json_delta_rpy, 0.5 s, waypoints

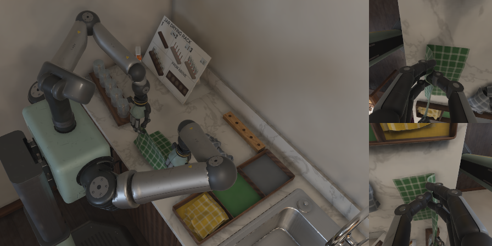R 412 -137 1031, -8 15 -99, -100 -1 8, 0, tips 0 -7 145, 23 -1 145, 0 11 150, -23 -2 145. L 407 131 1028, -10 -14 -98, 99 2 -11, 0, tips 0 2 145, 23 2 145, 0 -14 150, -23 -1 146. Base. Camera -118 -777 2320, 42 49 -76, 81 -58 8

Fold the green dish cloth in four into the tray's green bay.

{"right": {"position": {"x": 45.6, "y": 4.4, "z": -17.7}, "rotation": {"roll": -0.9, "pitch": 6.0, "yaw": 0.7}, "thumb": {"thumb_x": 0.0, "thumb_y": 8.0, "thumb_z": -3.5}, "index": {"index_x": 0.0, "index_y": 0.0, "index_z": 0.1}, "middle": {"middle_x": 0.0, "middle_y": -11.9, "middle_z": -4.7}, "ring": {"ring_x": 0.0, "ring_y": 0.6, "ring_z": 0.5}}, "left": {"position": {"x": 39.1, "y": 3.1, "z": -21.2}, "rotation": {"roll": 0.5, "pitch": 6.0, "yaw": 0.7}, "thumb": {"thumb_x": 0.0, "thumb_y": -8.3, "thumb_z": -4.0}, "index": {"index_x": 0.0, "index_y": 0.3, "index_z": -0.2}, "middle": {"middle_x": 0.0, "middle_y": 12.8, "middle_z": -5.0}, "ring": {"ring_x": 0.0, "ring_y": 1.6, "ring_z": -0.7}}, "base": {"forward": 0.0, "left": 0.1, "turn_left": 0.0}}
